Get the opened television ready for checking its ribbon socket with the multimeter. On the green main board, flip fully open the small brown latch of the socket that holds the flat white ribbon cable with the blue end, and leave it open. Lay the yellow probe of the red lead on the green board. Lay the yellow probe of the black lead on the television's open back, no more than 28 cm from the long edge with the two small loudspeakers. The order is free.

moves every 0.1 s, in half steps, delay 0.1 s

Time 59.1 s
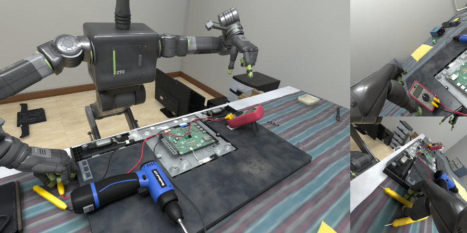C531 R429615342501600500583500555016t515530624i524561626m506561625r490540566l479539560e358577379 L566556427511597476461526588069t515512623i515399625m506457574r490460566l479461560e575551527

Rt500502500i500495500m500495500
Rt500503499i499498499m500498499
Rt501510497i499497498m500497498r500500498l500500498
Rt502515495i498495498m500495497r500500497
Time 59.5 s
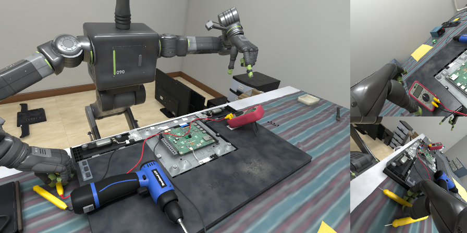C531 R430615342501600500583500555011t515531625i524557626m506557626r490540566l479539560e358577379 L566556427511597476461526588069t515512623i515399625m506457574r490460566l479461560e575551527

Ri499494498r500500497l501500497
Rt501514496i499492498m499493497r500500497
Ri499492497r500500497l501501497
Rr500500497
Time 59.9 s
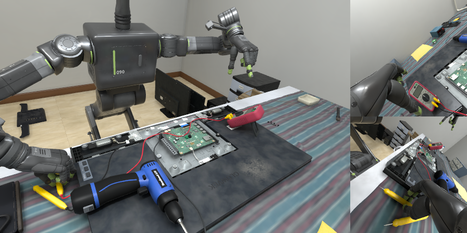C531 R429615342500600500583500555009t515534624i524557626m506558625r490540563l479539557e358577379 L566556427511597476461526588069t515512623i515399625m506457574r490460566l479461560e575551527

Rr500500497l500500498
Rr500501497l500500498
R499490503
R499484503
